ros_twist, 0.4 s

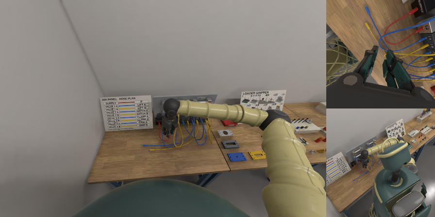R 540 15 220, 4 5 -100, 78 -62 0, 24. Head 6 43. Camera 133 8 808, 73 7 -68, 10 -100 0

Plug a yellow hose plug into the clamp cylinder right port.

twist: {linear: {x: -0.066, y: 0.118, z: -0.044}, angular: {x: -0.01, y: -0.01, z: 0.64}}
gripper: {position: 0.024}
head: {pan: 0.00, tilt: 0.00}
